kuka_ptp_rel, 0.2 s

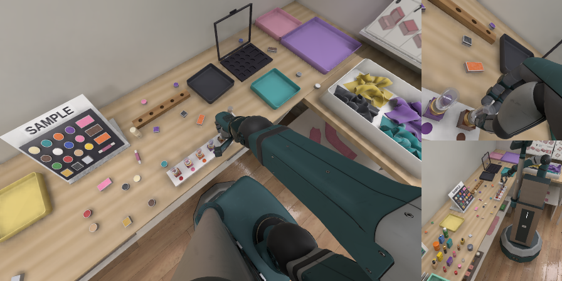R joints -74 -11 140 15 1, 151 368 96, -2 -3 -100, 29 96 -3, 13, tips 16 32 124, 21 61 125, 4 60 125. Torso joints 480. Base. Head 52 69. Camera -25 217 606, 23 28 -93, 78 -62 0

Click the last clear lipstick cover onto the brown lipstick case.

PTP_REL {A1 -0.24, A2 0.07, A3 0.20, A4 -0.27, A5 0.20}
GRIP(0.2)
